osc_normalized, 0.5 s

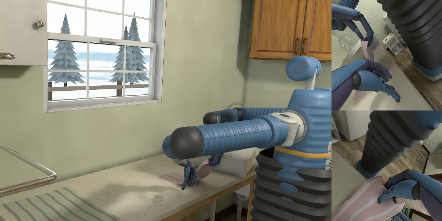R 418 162 159, 40 0 -92, -92 0 -40, 2, tips 15 33 144, 24 50 143, 7 50 144, -11 42 138. L 431 341 66, -1 0 -100, 0 100 0, 45, tips 15 -11 144, 23 -71 142, 6 -71 142, -11 -73 137. Camera -521 1585 703, 66 -73 -16, -73 -68 5

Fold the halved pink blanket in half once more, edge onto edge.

[0.088, 0.017, 0.535, 0.008, 0.309, -0.008, 1.00, 0.000, 0.000, 0.000, 0.000, 0.000, 0.000, 0.000, 0.000, 0.000, 0.000, 0.000, 0.000, 0.002, 0.000, -0.001, 0.000, 0.000, 0.000, 0.22, 0.000, 0.000, 0.000, 0.000, 0.000, 0.000, 0.000, 0.000, 0.000, 0.000, 0.000, 0.000]
